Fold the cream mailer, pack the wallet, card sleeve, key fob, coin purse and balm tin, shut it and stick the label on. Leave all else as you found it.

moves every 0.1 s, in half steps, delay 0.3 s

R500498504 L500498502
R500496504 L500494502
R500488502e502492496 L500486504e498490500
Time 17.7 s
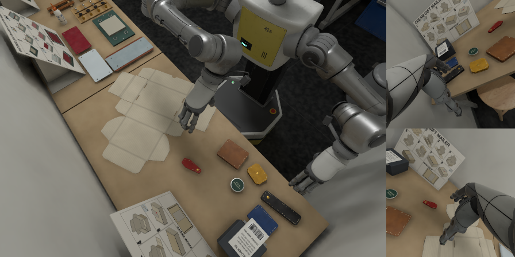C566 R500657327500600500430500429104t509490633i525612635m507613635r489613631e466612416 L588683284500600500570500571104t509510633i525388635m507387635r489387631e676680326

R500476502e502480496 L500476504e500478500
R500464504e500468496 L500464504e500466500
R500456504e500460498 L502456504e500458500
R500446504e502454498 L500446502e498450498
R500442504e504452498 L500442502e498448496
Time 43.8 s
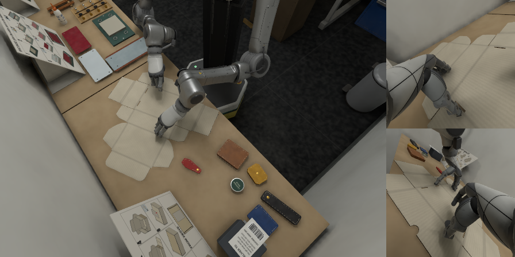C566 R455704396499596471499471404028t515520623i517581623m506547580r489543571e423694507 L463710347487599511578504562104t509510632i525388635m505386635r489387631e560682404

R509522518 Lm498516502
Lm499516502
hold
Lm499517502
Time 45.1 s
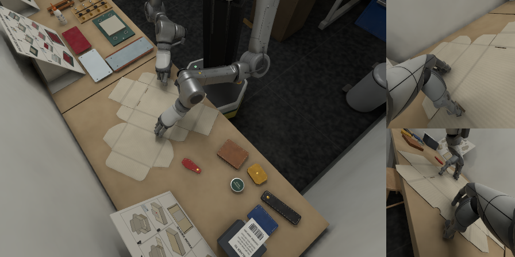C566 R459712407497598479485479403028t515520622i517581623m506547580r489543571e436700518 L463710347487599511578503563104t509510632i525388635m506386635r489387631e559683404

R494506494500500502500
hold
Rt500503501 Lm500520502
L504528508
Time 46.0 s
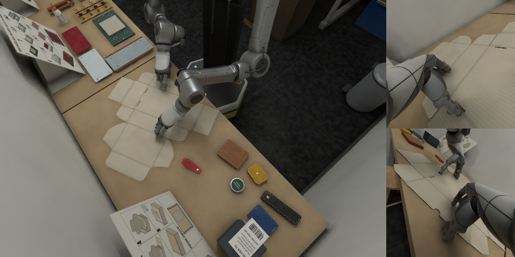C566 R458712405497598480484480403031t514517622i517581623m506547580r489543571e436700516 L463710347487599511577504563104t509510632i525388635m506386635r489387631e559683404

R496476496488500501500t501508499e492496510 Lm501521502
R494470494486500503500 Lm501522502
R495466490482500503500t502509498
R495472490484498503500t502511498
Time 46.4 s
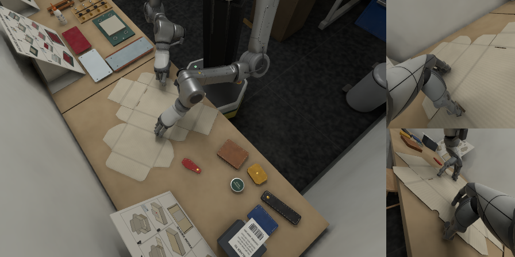C566 R457709405496597474485474405031t514517624i517581623m506547580r489543571e436700519 L462710347487599510577504564104t509510632i525388635m506386635r489387631e559683404

hold
R498496496496500502500t501503499 Lm501522502
Rt499496500
Rt499494500 Lm501522502
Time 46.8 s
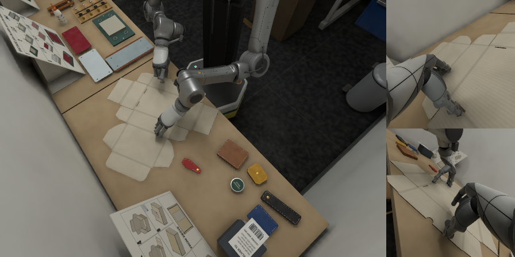C566 R456704403495594466486465407023t516525622i517581623m506547580r489543571e435699520 L462710347487599510577504564104t509510632i525388635m506386635r489387631e559683404

R502500500 Lm501523502
hold
hold
hold
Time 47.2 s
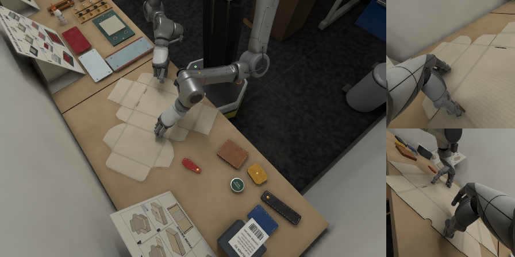C566 R456704403494593465486464408028t515520622i517581623m506547580r489543571e435699520 L462710347487599510577504564104t509510632i525388635m506386635r489387631e559683404

R500502502
Lm502523502
R500500500
Lm502524502
R506500498 L507528510
R536502500500496500500 L517528519
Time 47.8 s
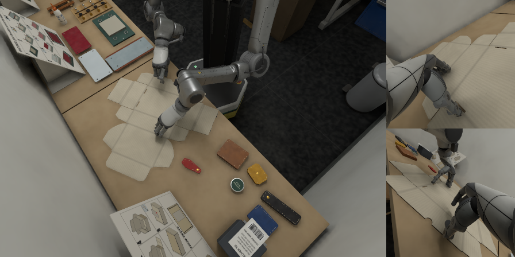C566 R456704404494593465486464408028t515520622i517581623m506547580r489543571e435699521 L462710347487599510577504564104t509510632i525388635m506386635r489387631e559683404

R568506501500492500500 L529528527
R584508502502492500500 L537528530m499524502
R588508500502492500500 L539528530
R588508498502492500500e541510482 L539528530
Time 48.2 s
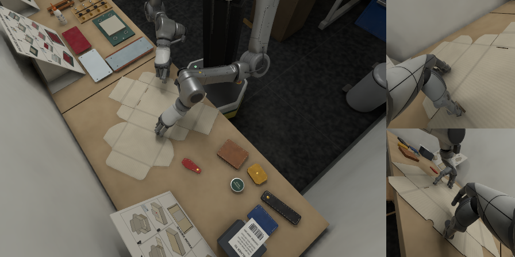C566 R463705404495593465488464407028t515520622i517581623m506547580r489543571e439700520 L464710349487599511577503564104t509510632i525388635m509387635r489387631e561684405

R588508498500490500500e519504475 L539528530
R588508498500490498500e494500464 L539528530m497525502
R584508498500492498500e484496455 L535528528
R568508499502492498500e494498462 L521528515m496525502
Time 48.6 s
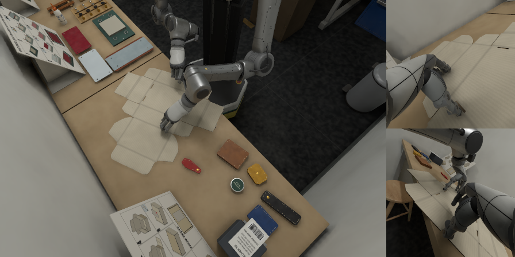C566 R481706404497594465494465406028t515520622i517581623m506547580r489543571e447702517 L470710353487599511577503563104t509510632i525388635m510386635r489387631e567686408

R550504499502494500500e509500478 L506528504
R528502499e510500491 L502528500m496525501
Re504500496 Lm495524501
hold
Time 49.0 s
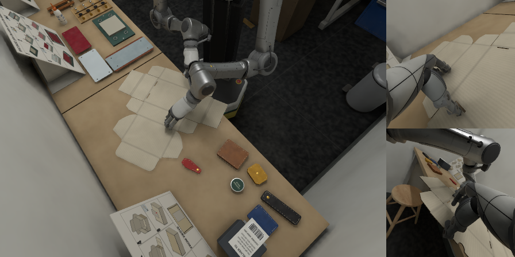C566 R495708404499594466498466406028t515520622i517581623m506547580r489543571e447702510 L473710356487599511577504563104t509511632i525388635m509388635r489387631e570688410

hold
hold
Lm495521502
R496508508498502500500
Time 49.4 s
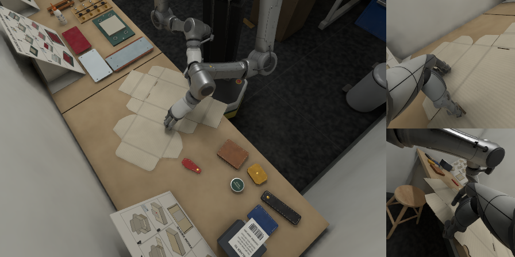C566 R496708404499594466498466406028t515520622i517581623m506547580r489543571e448702509 L472710356486598511578504563104t509512632i525388635m508389635r489387631e570687410

R487518521494506500500 Lm495520502
R483530523490508499500 Lm494520502
R487538511488504501500
R490536492486500501500 Lm494519502
R487520473486500501500
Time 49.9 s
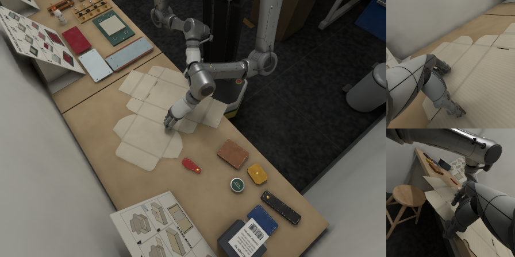C566 R495710406498593463496463407028t515520622i517581623m506547580r489543571e447702513 L472710356486598511578504562104t509512632i525388635m508389635r489387631e570687410

R487496471486500499500
R493474484488500499500e490498494 Lm495518502
R492460496490500501500e488498495
R486450497e485498489 Lm495517502
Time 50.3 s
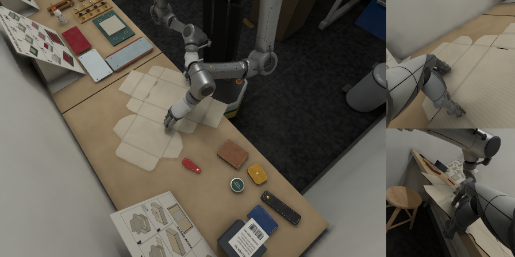C566 R492715403498589454495454411028t515520622i517581623m506547580r489543571e446702518 L472710356486598511578504562104t509512632i525388635m507389635r489387631e570687410

R470448491t500501500
R453452484
R443462483t501504499 L510532502m496516502
R445474487502502500500 Lm496515502
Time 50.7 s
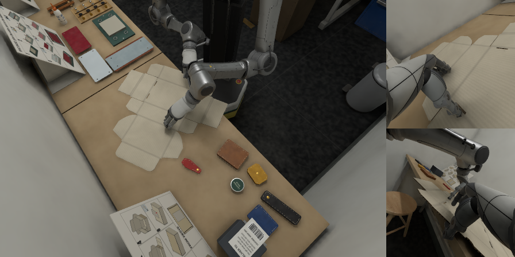C566 R490707402497586450495450414030t514518622i517581623m506547580r489543571e444702517 L472709356487599511578503562104t509511632i525388635m506389636r489387631e569687410

R448482491502504500500t501506499 Lm498515502
R450486491500506500500t501507499 Lm498514502
R443488487504504500500e457486488
R427488482512502501500t501508499e433476473 Lm499514501
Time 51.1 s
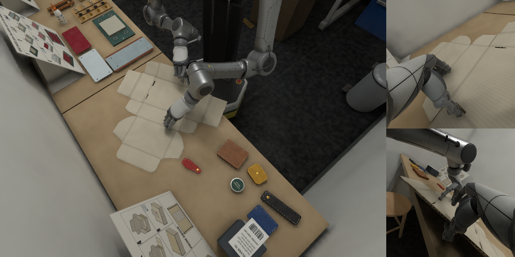C566 R478700399497587450494450414032t514516622i517581623m506547580r489543571e436700514 L472709356488599512578501563104t509511632i525388635m504389636r489387631e568687409

R421492472520498499500
R438500461524492499500t502509499 Lm500514501
R460510452524484499500 Lm502515502
R474522451526476501500t502510499 Lm503515502
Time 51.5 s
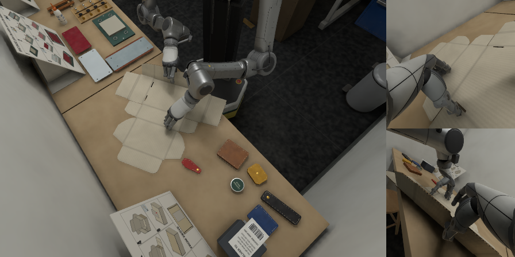C566 R465699397497590456492456411031t514517622i517581623m506547580r489543571e425696510 L472709355488599512577501564104t509509632i525388635m502388635r488387631e568687409

R484528457524470501500 Lm503515502
R492528470522468503500t502509499
R495522482516476503500
R497514490510488501500 Lm503516503
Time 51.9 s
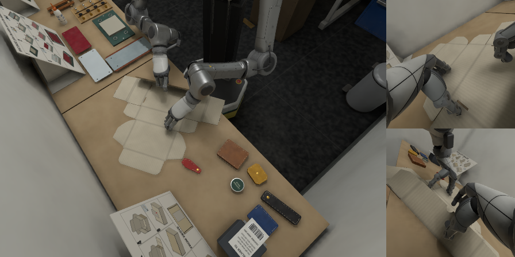C566 R460703388502596472506472404027t515521622i517581623m506547580r489543571e412687498 L473710355487599510576503564104t509509633i525388635m503387635r488387631e569687410

hold
R494512492500498500500
Rt501506502 Lm504517503
hold
